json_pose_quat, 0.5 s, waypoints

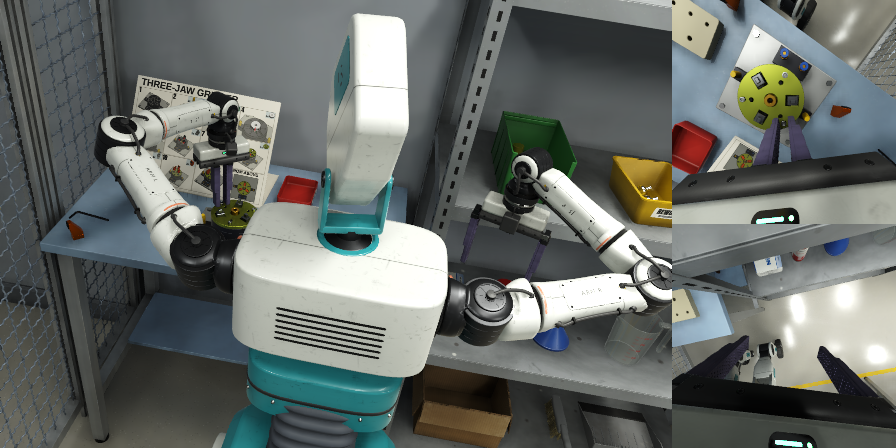R 349 -320 182, 0 0 -100, -34 -94 0, 128. L 524 352 100, 0 -1 -100, -66 75 0, 16. Base. Camera -704 -26 969, 81 5 -58, 15 -98 12
{"right": {"position": [0.349, -0.320, 0.182], "rotation": [0.001, 0.985, -0.171, -0.002], "gripper": 0.128}, "left": {"position": [0.524, 0.352, 0.100], "rotation": [0.001, 0.351, -0.937, 0.003], "gripper": 0.016}, "base": [0.000, 0.000, 0.000]}

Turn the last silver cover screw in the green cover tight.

{"right": {"rotation": [-0.004, 0.986, -0.166, 0.000]}, "left": {"position": [0.525, 0.353, 0.100], "rotation": [0.001, 0.531, -0.847, 0.001], "gripper": 0.000}}
